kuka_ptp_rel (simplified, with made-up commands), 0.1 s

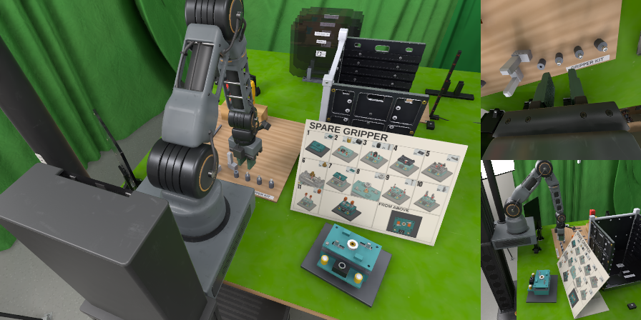R joints 0 38 132 -1 9 14, 373 -1 105, 0 0 -100, -21 -98 0, 27. Torso joints 592. Base. Camera -291 -300 851, 63 31 -71, 37 -93 -7

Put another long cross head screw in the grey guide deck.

PTP_REL {A1 -0.24, A2 1.55, A3 -0.68, A4 -2.22, A5 -0.92, A6 2.71}
